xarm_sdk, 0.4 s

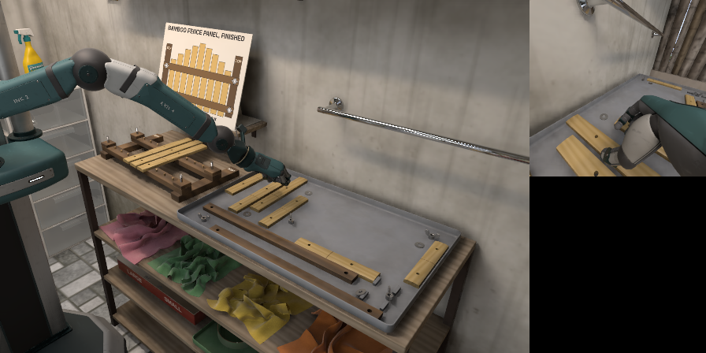R 500 649 58, -16 54 -82, 96 28 0, 24, tips 15 20 124, 15 74 125, 6 43 74. Base. Camera 1218 -211 650, -59 66 -46, 74 67 0
arm.set_servo_cartesian([500.0, 648.9, 58.1, -179.9, -34.5, 106.3])
arm.set_gripper_position(208)
arm.move_thumb(15.1, 20.0, 124.4)
arm.move_index(15.2, 73.7, 125.1)
arm.move_middle(6.3, 43.3, 74.0)
base.move(0.0, 0.0, 0.0)

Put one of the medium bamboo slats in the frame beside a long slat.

arm.set_servo_cartesian([503.2, 648.9, 50.7, -180.0, -35.0, 106.1])
arm.move_thumb(15.3, 19.9, 124.4)
arm.move_index(15.1, 73.7, 125.1)
arm.move_middle(5.5, 43.3, 74.2)
base.move(-0.2, 0.0, 0.0)
